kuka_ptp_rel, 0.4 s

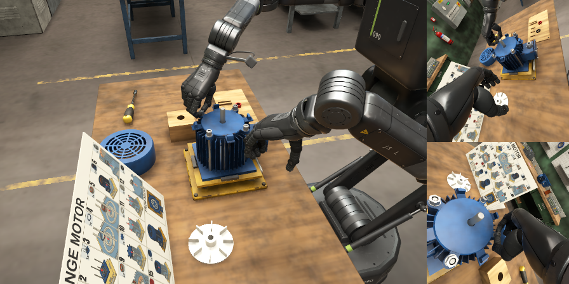R joints 90 16 -96 71 72 -49 21, 612 10 184, 8 -8 -99, 76 65 1, 0, tips 16 35 108, 19 56 110, 6 44 74, -10 40 66, -21 39 59. L joints 50 49 -24 94 81 -89 -28, 497 289 243, 0 0 -100, -57 82 0, 59, tips 15 -10 125, 21 -84 126, 4 -84 125, -13 -85 122, -28 -87 109. Torso joints 307. Base. Camera 720 755 702, -15 -76 -64, -98 20 -1

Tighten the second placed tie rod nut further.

R: PTP_REL {A1 0.01, A2 0.20, A3 -0.03, A4 0.34, A5 -0.15, A6 0.03, A7 0.21}
R: GRIP(0.0)
R: SET_thumb({thumb_x 3.0, thumb_y 13.3, thumb_z -10.6})
R: SET_index({index_x 2.6, index_y -12.4, index_z -10.4})
R: SET_middle({middle_x 0.3, middle_y 0.1, middle_z -2.9})
R: SET_ring({ring_x 0.1, ring_y -0.1, ring_z -3.1})
R: SET_little({little_x 0.5, little_y 0.0, little_z -3.0})
L: PTP_REL {A1 0.00, A2 0.03, A3 0.00, A4 0.23, A5 -0.02, A6 -0.02, A7 0.19}
L: GRIP(59.6)
